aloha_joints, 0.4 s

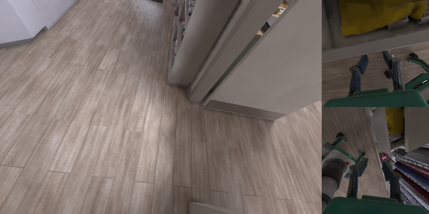R joints 113 -10 52 121 -101 -61 95, 324 -22 323, 31 -15 -94, 53 -79 30, 40. L joints 69 20 60 83 -141 -39 70, 525 103 103, 39 -20 -90, -45 -89 0, 40. Torso joints 330. Base. Camera -3104 1062 853, -33 -41 -85, -92 36 19
[1.206, 0.356, 1.054, 1.455, -2.456, -0.680, 1.225, 0.34, 1.974, -0.174, 0.912, 2.120, -1.767, -1.072, 1.663, 0.34, 0.330, 0.000, 0.000, 0.000]

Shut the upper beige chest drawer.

[1.222, 0.213, 1.040, 1.197, -2.280, -0.573, 1.086, 0.34, 1.974, -0.174, 0.913, 2.119, -1.766, -1.072, 1.662, 0.34, 0.329, 0.000, 0.000, 0.000]
